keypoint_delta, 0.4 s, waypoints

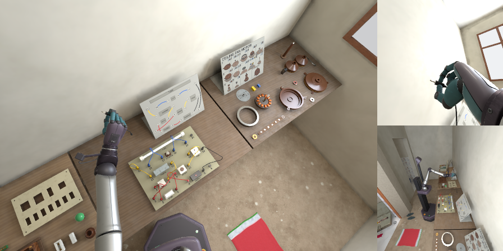R -253 769 382, -29 22 93, 56 -75 35, 0, tips 18 35 106, 20 55 108, 7 45 63, -10 43 56, -22 42 51. Base. Camera 1323, 8 91 40, 100 -9 0

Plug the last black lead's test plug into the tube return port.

R531475452503476507491477500t503509496i501491494m500500500r500500501l501500501 B500500500
